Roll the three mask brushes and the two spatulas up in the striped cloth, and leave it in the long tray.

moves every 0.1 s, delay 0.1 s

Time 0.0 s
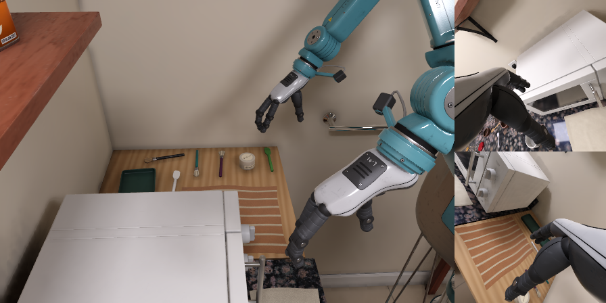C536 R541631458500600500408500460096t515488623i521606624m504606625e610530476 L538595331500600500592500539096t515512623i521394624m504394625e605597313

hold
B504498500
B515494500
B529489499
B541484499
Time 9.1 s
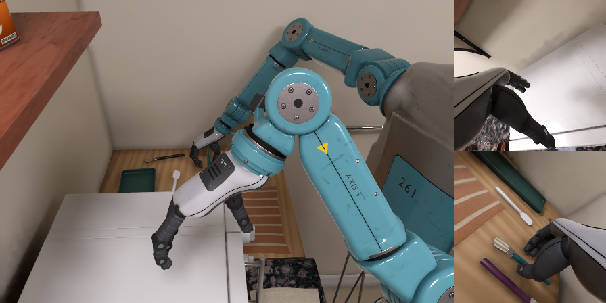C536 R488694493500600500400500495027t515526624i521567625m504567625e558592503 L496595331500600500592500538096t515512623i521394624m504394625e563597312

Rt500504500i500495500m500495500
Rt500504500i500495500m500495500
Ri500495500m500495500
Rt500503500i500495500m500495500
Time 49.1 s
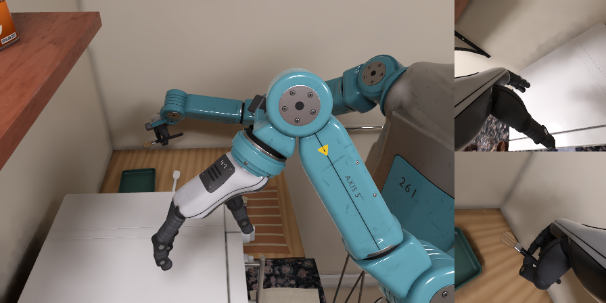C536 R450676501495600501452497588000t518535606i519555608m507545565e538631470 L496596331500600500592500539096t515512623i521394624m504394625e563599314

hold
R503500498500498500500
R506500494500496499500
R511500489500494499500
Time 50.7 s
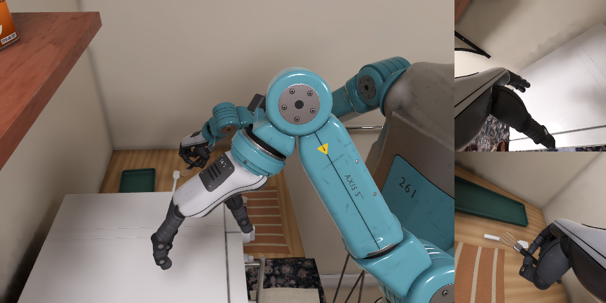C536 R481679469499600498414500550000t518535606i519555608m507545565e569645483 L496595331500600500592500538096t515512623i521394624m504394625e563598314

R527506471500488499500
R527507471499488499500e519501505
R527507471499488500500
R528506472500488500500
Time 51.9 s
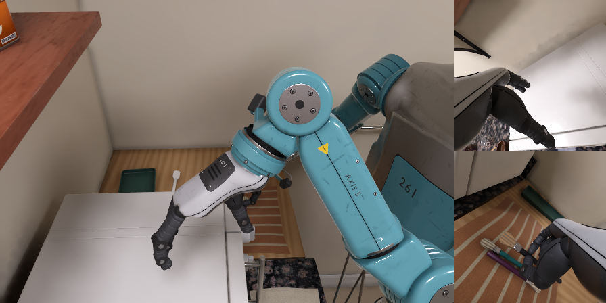C536 R515686435500600498400500501000t518535606i519555608m507545565e592648485 L496595331500600500592500539096t515512623i521394624m504394625e563598314

R513513487
R511515491
R507515495
R503512498
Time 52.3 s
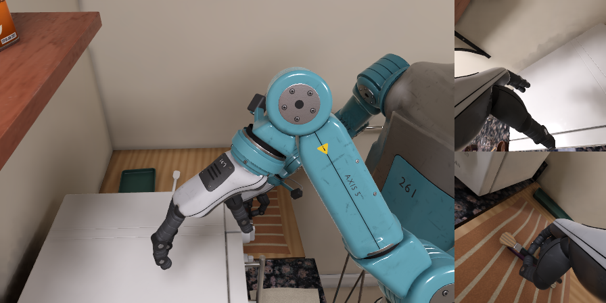C536 R520692430500600498400500497000t518535606i519555608m507545565e596648484 L496595331500600500592500538096t515512623i521394624m504394625e563598314

R501509499
R500506499
hold
R500500500
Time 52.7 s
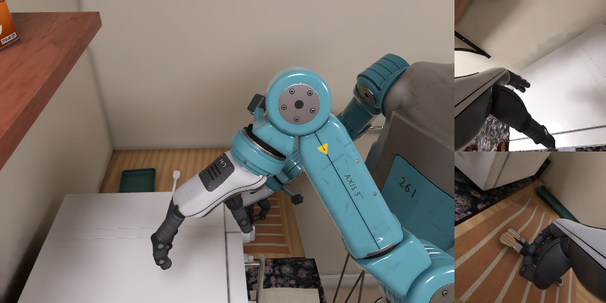C536 R521695429500600498400500497000t518535606i519555608m507545565e598649483 L496595331500600500592500538096t515512623i521394624m504394625e563598314

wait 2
R500500499500501500500
R501501499500503499500
R501501498500504499500
R502501498500504500500
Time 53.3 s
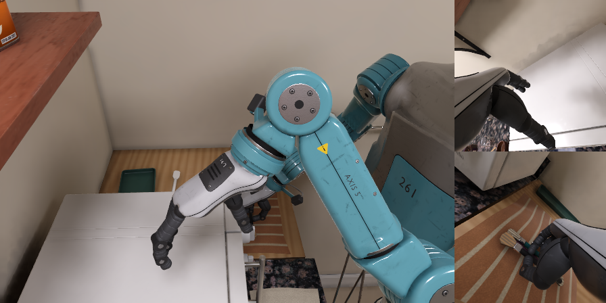C536 R521695429500600498400500498000t518535606i519555608m507545565e598650482 L496595331500600500592500539096t515512623i521394624m504394625e563598314

Rt500503499i501496498
R501500500500501500500
hold
hold
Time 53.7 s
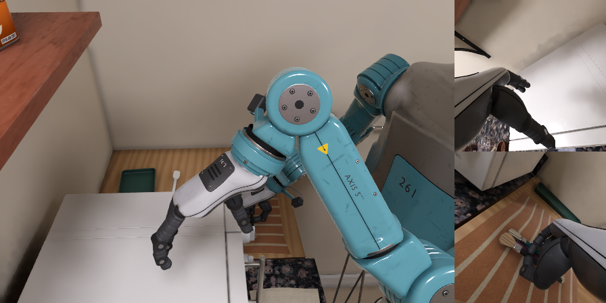C536 R521696429500600498400501502000t518535606i519555608m507545565e599651480 L496595331500600500592500539096t515512623i521394624m504394625e563598314

Rt500502499i500498498
Rt500501500i500499500
Rt500499500i500501500
Rt500498500i500502500
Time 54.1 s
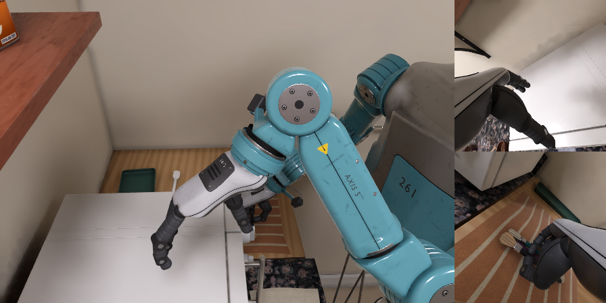C536 R521695429500600498400500502000t518535606i519555608m507545565e599651480 L496595331500600500592500538096t515512623i521394624m504394625e563598314

Rt500497500
Rt500495500i499506500m500499502
Rt500492501i499510500m500499505
Rt500495501m499500506
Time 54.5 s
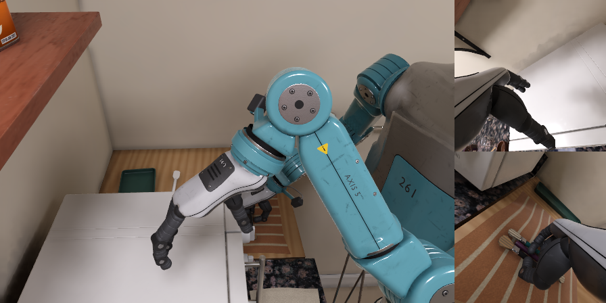C536 R521695429500600498400500502004t518532606i519558608m507545565e599651480 L496595331500600500592500538096t515512623i521394624m504394625e563598314

Rt500498500m499500506
Rm500500505
hold
hold
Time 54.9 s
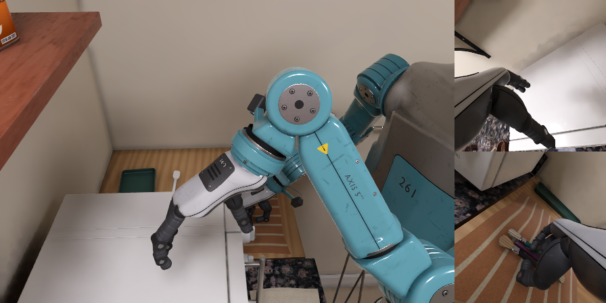C536 R521695429500600498400501502013t518528607i518567608m506544572e599651480 L496595331500600500592500538096t515512623i521394624m504394625e563598314

R500493500
R498486501
R495480505501500500500
R491477509502499501500
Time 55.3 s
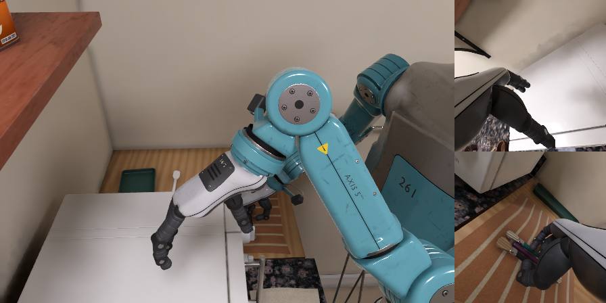C536 R521693429500600498400500502013t518528606i518567608m507544574e598651480 L496595331500600500592500538096t515512623i521394624m504394625e563598314

R479482515
R467490522
R462496526
R461499526500500501500e478489511
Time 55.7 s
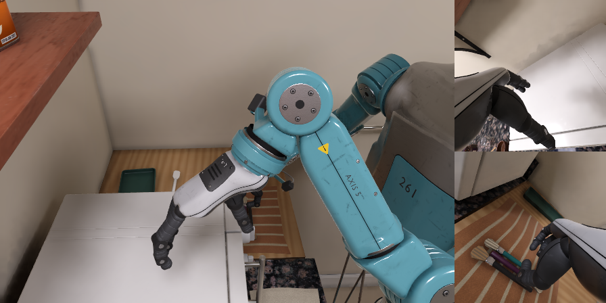C536 R513686435500600500400500501013t518528606i518567608m507544574e591648484 L496595331500600500592500538096t515512623i521394624m504394625e563598314

R461499527
R460498528
R459497528500500501500
R459497528 L500500500
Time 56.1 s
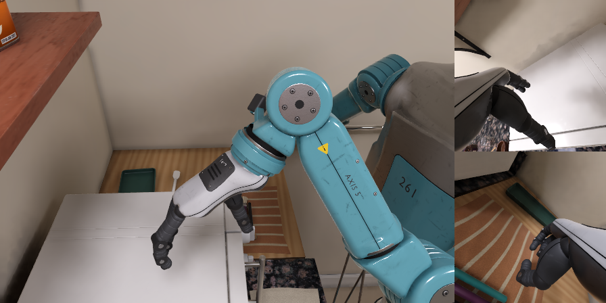C536 R496685447499600500400499501013t518528606i518567608m507544574e581644488 L496595331500600500592500538096t515512623i521394624m504394625e563598314

R461498528500500502500
R462499528
R462500527
R462500526500500501500
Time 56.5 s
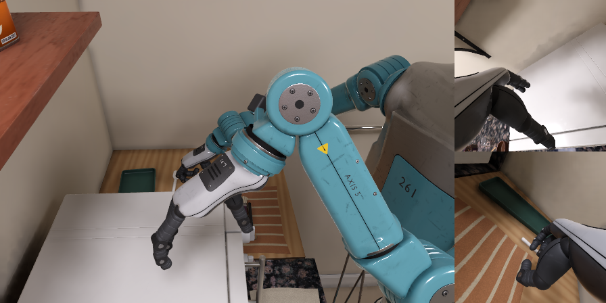C536 R479684459498600500400498501013t518528606i518567608m507544574e571639489 L496595331500600500592500539096t515512623i521394624m504394625e563598314

R466501525
R472504522
R481510515500500501500
R489516507
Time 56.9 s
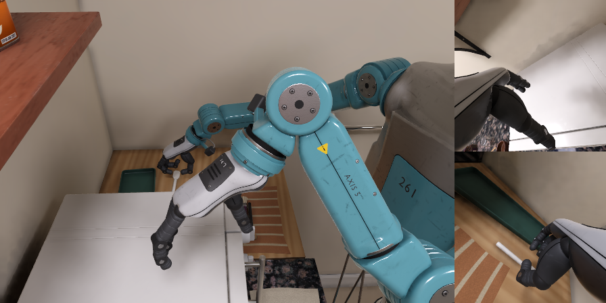C536 R465685470497600499400497501013t518528606i518567608m507544574e561636487 L496595331500600500592500539096t515512623i521394624m504394625e563598314

R496517503
R498513501
R500507500
hold
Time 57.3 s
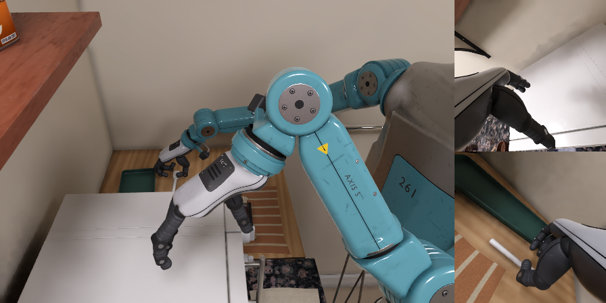C536 R462691472497600499400497501013t518528606i518567608m507544574e558638484 L496595331500600500592500538096t515512623i521394624m504394625e563598314

R500500500
hold
R500501500
R501502500
R503505500
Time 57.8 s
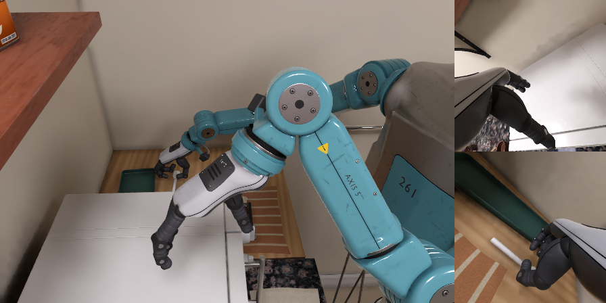C536 R462692472497600499400497501013t518528606i518567608m507544574e559638484 L496595331500600500592500538096t515512623i521394624m504394625e563598314

R503509500
R503511500
R503510500
R502509499
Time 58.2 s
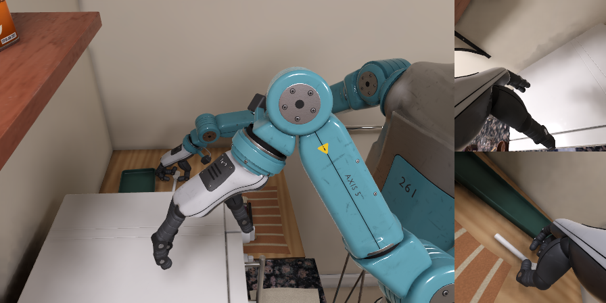C536 R463695472497600499400497501013t518528606i518567608m507544574e560639484 L496595331500600500592500538096t515512623i521394624m504394625e563598314

R501507499
R501505499
hold
hold
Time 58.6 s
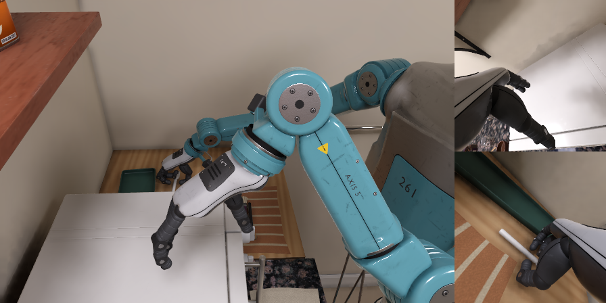C536 R463698471497600499400497501013t518528606i518567608m507544574e560640483 L496595331500600500592500538096t515512623i521394624m504394625e563598314

R500500500
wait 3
R500501500
R500502500
hold
R500502500
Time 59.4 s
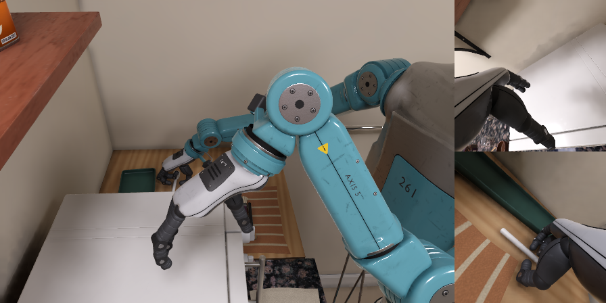C536 R464699471497600499400497501013t518528606i518567608m507544574e560640483 L496595331500600500592500538096t515512623i521394624m504394625e563598314

hold
hold
Ri499499500
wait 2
Rt500505501i501495500
Rt500505500
Ri501495500
Ri500495500
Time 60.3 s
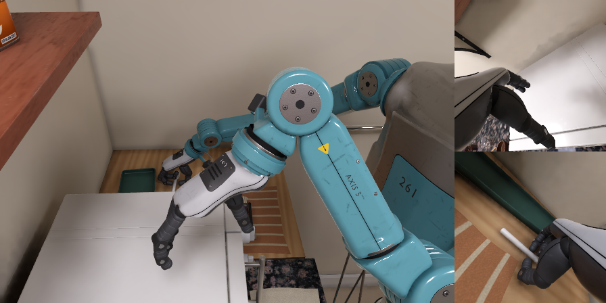C536 R464699471497600499400497501006t517531606i518562608m507544574e560640483 L496595331500600500592500539096t515512623i521394624m504394625e563598314

R500501500i500495500
Rt500502500i500495500
Rt500503500i501495500
R500502500t500504500i500495500
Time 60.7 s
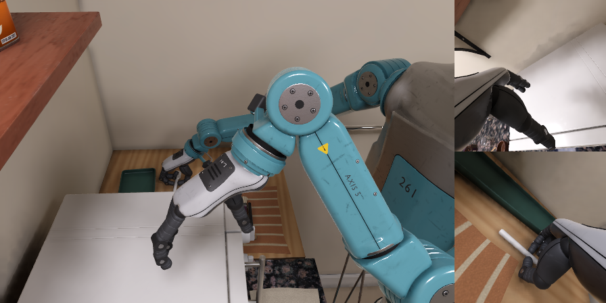C536 R463699471497600499400497501002t517534606i519556608m507544574e560640483 L496595331500600500592500539096t515512623i521394624m504394625e563598314

Rt500499500i500499500
Rt501502498i501498498m500500498
R501502500m500500497
Rt501504499i501497499m500500497
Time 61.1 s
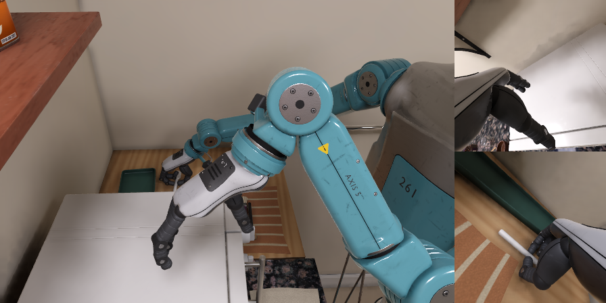C536 R463699471496600499400496501000t518534606i519555607m507544573e560640482 L496595331500600500592500538096t515512623i521394624m504394625e563598314

Ri500497499m500500497
Rm500500497
R500501500
Rt500503499m500500497
hold
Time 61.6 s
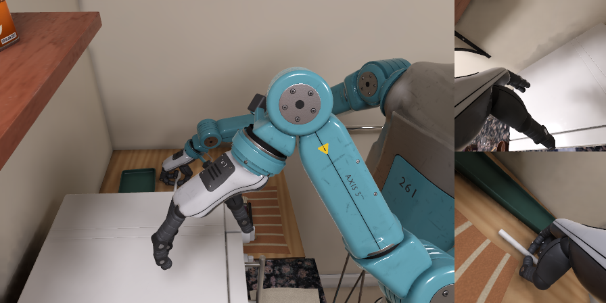C536 R464699471497600499400497501000t518535606i519555607m507544568e560641483 L496595331500600500592500538096t515512623i521394624m504394625e563598314

R500499500m500500497
R500497500
R500495500
R500492500
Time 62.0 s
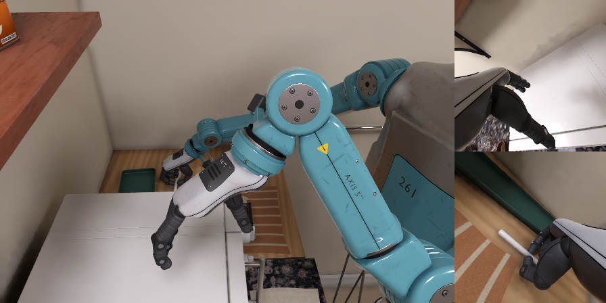C536 R464698471497600499400497501000t518535606i519555608m507544565e560640483 L496595331500600500592500538096t515512623i521394624m504394625e563598314

R500491500
R499490500
R499490500
R500490500
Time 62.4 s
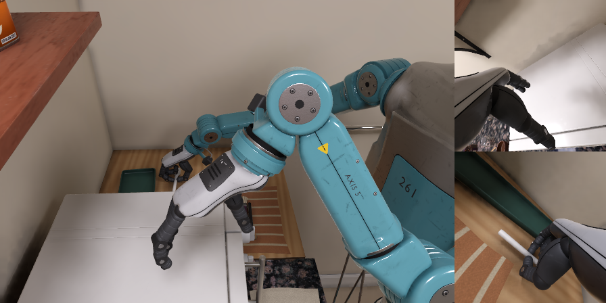C536 R463694471496600499400496501000t518535606i519555608m507544565e560639484 L496595331500600500592500538096t515512623i521394624m504394625e563598314

R501491500
R501491499
R500493499
hold
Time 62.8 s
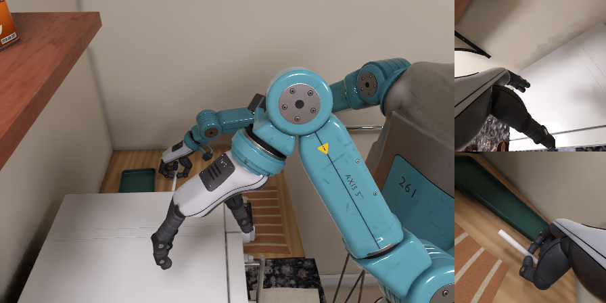C536 R464690471497600499400497501000t518535606i519555608m507544565e561638485 L496595331500600500592500538096t515512623i521394624m504394625e563598314

hold
hold
R504497498
R508494495501499500500
R513494491
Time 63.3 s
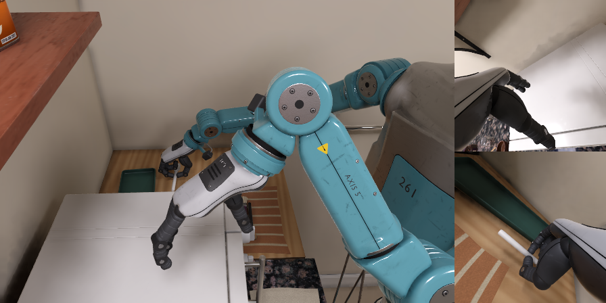C536 R464690471497600499400497501000t518535606i519555608m507544565e561638486 L496595331500600500592500538096t515512623i521394624m504394625e563598314

R519495488
R526497485
R532499482500499499500
R535500480
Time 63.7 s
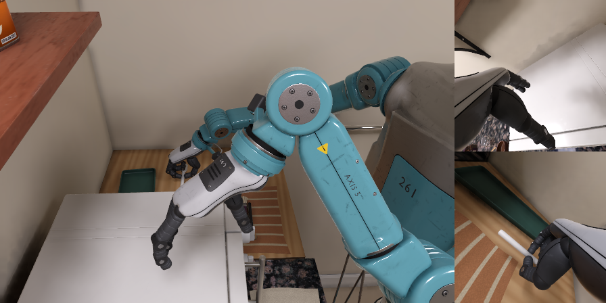C536 R472687466496600500400496500000t518535606i519555608m507544565e567638489 L496595331500600500592500538096t515512623i521394624m504394625e563598314

R535500480
R533499481499499499500
R532498481
R532499481500499499500
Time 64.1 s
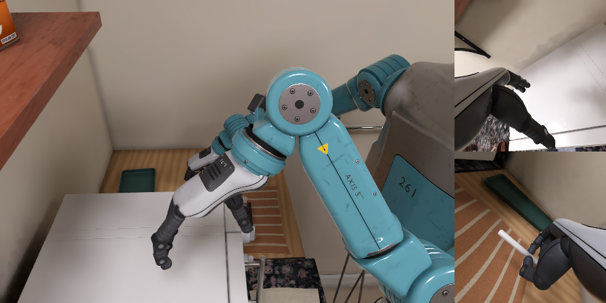C536 R486687457497600500400497499000t518535606i519555608m507544565e578641490 L496595331500600500592500538096t515512623i521394624m504394625e563598314

R532500481
R533500480500499499500
R533501480
R530502482
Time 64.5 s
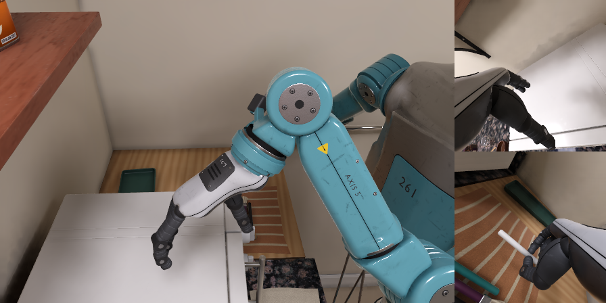C536 R500686449498600500400497498000t518535606i519555608m507544565e587643489 L496595331500600500592500538096t515512623i521394624m504394625e563598314

R525504483500499499500
R521508485
R518512488
R512515493
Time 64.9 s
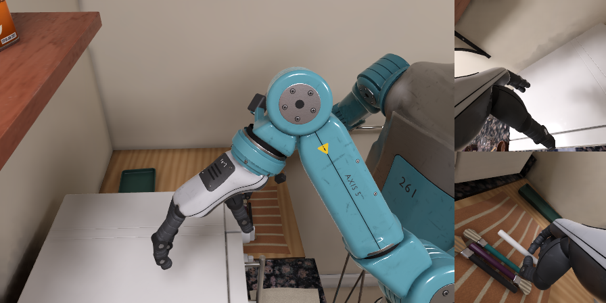C536 R511688442498600500400498497000t518535606i519555608m507544565e595645487 L496595331500600500592500539096t515512623i521394624m504394625e563598314

R506514496
R503512498
R502509499
R501505500
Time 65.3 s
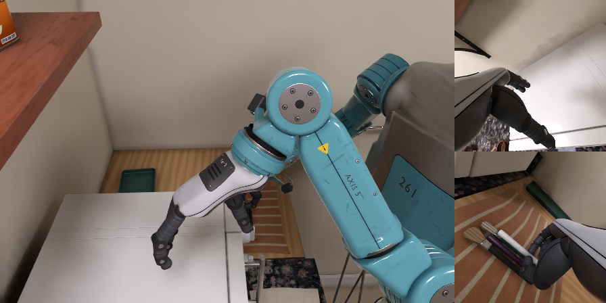C536 R515694439498600500400498497000t518535606i519555608m507544565e599647485 L496595331500600500592500538096t515512623i521394624m504394625e563598314

hold
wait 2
Rt500502499i500498499
Rt500499500i500499500
Ri500501500
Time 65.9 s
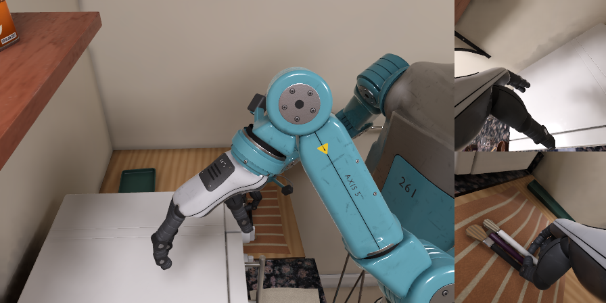C536 R515695439499600500400499497000t518535606i519555608m507544565e599647484 L496595331500600500592500538096t515512623i521394624m504394625e563598314

Rt500498500i500502500
Rt500498500i500503500
Rt500497500i500503500
Rt500493502i499509500m500500503
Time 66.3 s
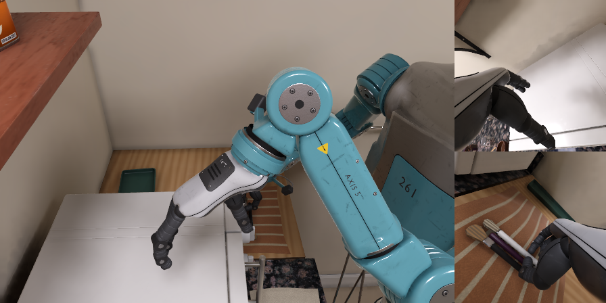C536 R515695439499600500400499497003t518533606i519557608m507544565e599647484 L496595331500600500592500538096t515512623i521394624m504394625e563598314

Rt500496500m500500506
Rm500500506
Rm499500505
Rm499500504
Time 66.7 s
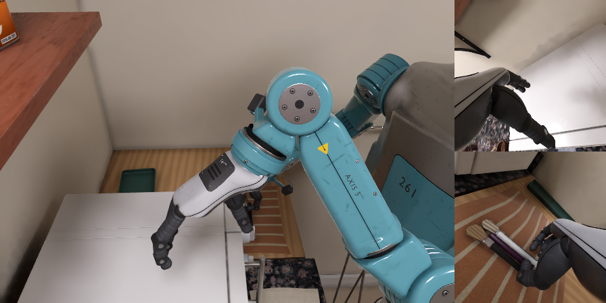C536 R515695439499600500400499497012t517528607i518566608m507544570e599647484 L496595331500600500592500538096t515512623i521394624m504394625e563598314

hold
hold
R501494500
R501487499
